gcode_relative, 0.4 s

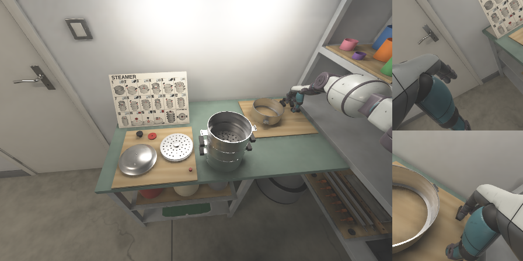R 871 -697 79, 0 0 -100, 100 -7 0, 42, tips 21 15 153, 22 100 155, 9 55 93. L 498 664 263, 0 0 -100, -100 0 0, 119, tips 21 14 152, 30 -130 154, 6 -130 154. Base. Head -8 47. Camera 184 -11 683, 68 -9 -73, -14 -99 0

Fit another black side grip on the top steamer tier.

T1 G91 G1 X0.0 Y0.0 Z0.0 A0.0 B0.0 C0.0 S42.2
M100 (base) 11.7 -8.4 0.3
